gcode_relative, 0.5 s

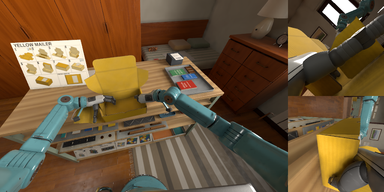R 579 -26 854, 76 14 -63, -17 98 1, 4, tips 17 43 122, 21 62 124, 4 64 122. L 549 177 821, 19 -54 -82, -24 78 -57, 59, tips 122 0 32, 20 -72 126, 6 -75 127. Base. Head -4 48. Camera 154 -6 1333, 67 -5 -74, -7 -100 0

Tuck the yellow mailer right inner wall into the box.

T1 G91 G1 X-3.9 Y-0.4 Z13.2 A-1.1 B6.4 C-0.1 S6.3
T1 M100 (thumb) -2.0 -27.5 13.7
T1 M100 (index) 0.9 16.5 6.1
T1 M100 (middle) -0.1 2.5 0.7
T2 G91 G1 X0.0 Y0.0 Z0.0 A0.0 B0.0 C0.0 S43.5
